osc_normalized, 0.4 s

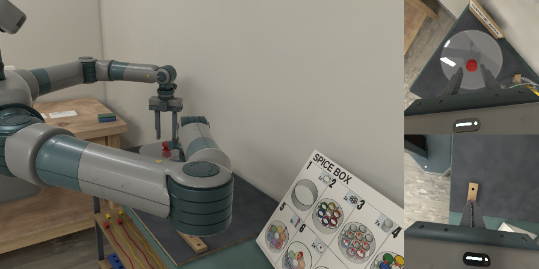R 450 -318 71, 0 0 -100, 100 0 0, 4. L 662 249 82, 0 0 -100, 77 -64 0, 54. Base. Camera 5 -1057 646, 50 79 -35, 85 -53 2

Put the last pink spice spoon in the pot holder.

[0.157, 0.137, 0.310, 0.005, -0.002, -0.101, 1.00, -0.002, -0.001, 0.002, 0.000, 0.000, 0.000, 0.16, 0.000, 0.000, 0.000]
